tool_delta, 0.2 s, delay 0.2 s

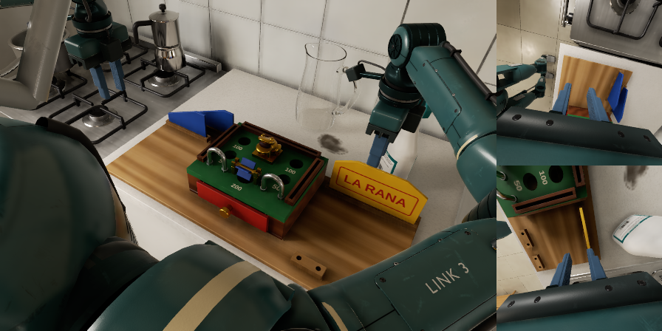R 246 430 486, -1 100 -1, 55 1 83, 30. L -280 397 648, 0 100 0, 55 0 84, 31. Base. Camera 1515, 1 69 72, 100 -2 0

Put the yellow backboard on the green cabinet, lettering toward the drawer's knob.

R474519519499500500500 L500500500 B500500500
